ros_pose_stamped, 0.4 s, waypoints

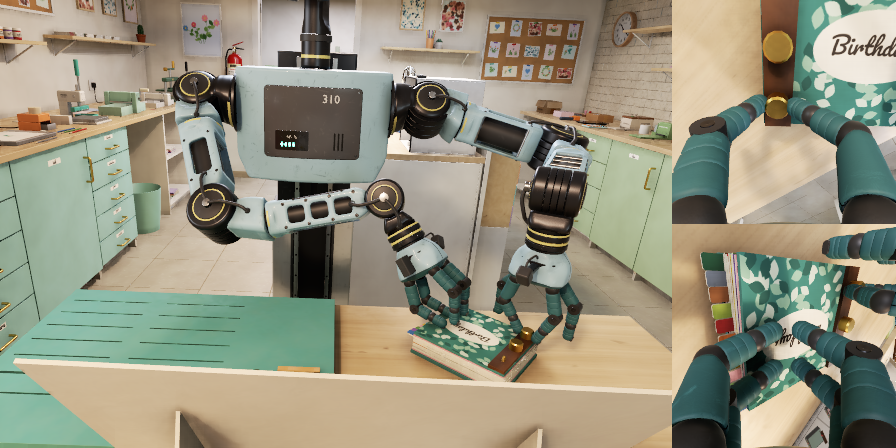R 395 248 53, 39 51 -77, 47 61 64, 6, tips 19 -9 129, 19 14 131, -19 14 131, -19 -9 129. L 419 368 57, -1 0 -100, -66 -75 1, 13, tips 18 9 130, 19 -21 135, -19 -56 131, -19 56 131. Base. Camera 1062 39 441, -94 2 -33, 0 100 4
right_pose: {position: {x: 0.3953, y: 0.2482, z: 0.0532}, orientation: {x: 0.305, y: 0.889, z: 0.323, w: 0.110}}
right_gripper: {position: 0.0065}
right_thumb: {thumb_x: 0.0186, thumb_y: -0.0085, thumb_z: 0.1289}
right_index: {index_x: 0.0186, index_y: 0.0141, index_z: 0.1306}
right_middle: {middle_x: -0.0186, middle_y: 0.0143, middle_z: 0.1308}
right_ring: {ring_x: -0.0186, ring_y: -0.0087, ring_z: 0.1285}
left_pose: {position: {x: 0.4194, y: 0.3684, z: 0.0573}, orientation: {x: 0.936, y: -0.352, z: -0.003, w: 0.003}}
left_gripper: {position: 0.0133}
left_thumb: {thumb_x: 0.0182, thumb_y: 0.0089, thumb_z: 0.1305}
left_index: {index_x: 0.0186, index_y: -0.0206, index_z: 0.1354}
left_middle: {middle_x: -0.0186, middle_y: -0.0560, middle_z: 0.1307}
left_ring: {ring_x: -0.0186, ring_y: 0.0561, ring_z: 0.1310}
base: {forward: 0.0000, left: 0.0000, turn_left: 0.000}

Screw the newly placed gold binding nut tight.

right_pose: {position: {x: 0.3959, y: 0.2476, z: 0.0495}, orientation: {x: 0.305, y: 0.890, z: 0.321, w: 0.111}}
right_gripper: {position: 0.0125}
right_thumb: {thumb_x: 0.0186, thumb_y: -0.0146, thumb_z: 0.1313}
right_index: {index_x: 0.0186, index_y: 0.0136, index_z: 0.1307}
right_middle: {middle_x: -0.0186, middle_y: 0.0144, middle_z: 0.1308}
right_ring: {ring_x: -0.0186, ring_y: -0.0136, ring_z: 0.1304}
left_pose: {position: {x: 0.4233, y: 0.3750, z: 0.0569}, orientation: {x: 0.882, y: -0.470, z: -0.004, w: 0.003}}
left_gripper: {position: 0.0005}
left_thumb: {thumb_x: 0.0181, thumb_y: -0.0050, thumb_z: 0.1241}
left_index: {index_x: 0.0186, index_y: -0.0111, index_z: 0.1334}
left_middle: {middle_x: -0.0186, middle_y: -0.0565, middle_z: 0.1306}
left_ring: {ring_x: -0.0186, ring_y: 0.0563, ring_z: 0.1309}
base: {forward: 0.0001, left: 0.0001, turn_left: 0.000}
